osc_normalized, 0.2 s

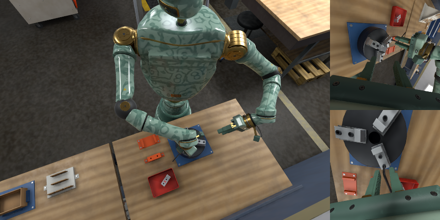R 433 53 133, 0 0 -100, 70 72 0, 22. L 352 241 224, 20 -74 -64, 17 -62 77, 42. Base. Camera 649 -25 1029, -45 -4 -89, -6 100 -1

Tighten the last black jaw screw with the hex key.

[0.000, 0.000, 0.000, 0.000, 0.000, 0.000, 0.61, 0.000, 0.000, 0.000, 0.000, 0.000, 0.000, 0.24, 0.000, 0.000, 0.000]
